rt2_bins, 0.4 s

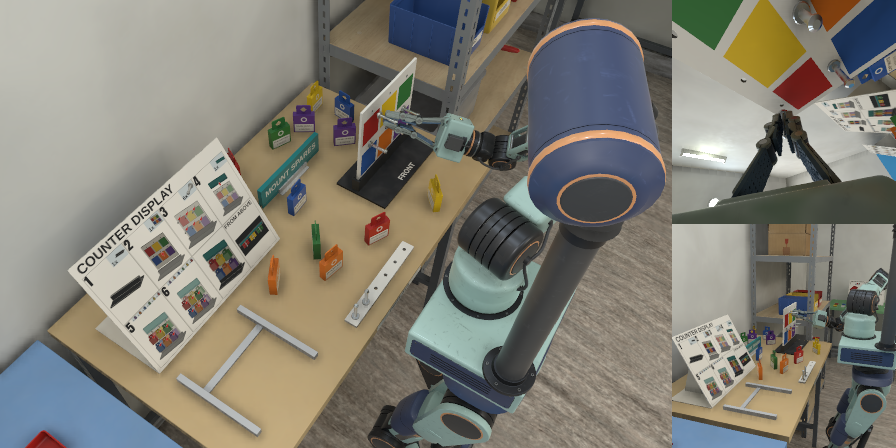R 398 -294 1055, 87 42 25, 1 50 -87, 6. Base. Camera -75 672 2018, 34 -52 -79, -84 -55 0

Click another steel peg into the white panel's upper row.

0 138 129 129 128 128 128 255 128 128 128
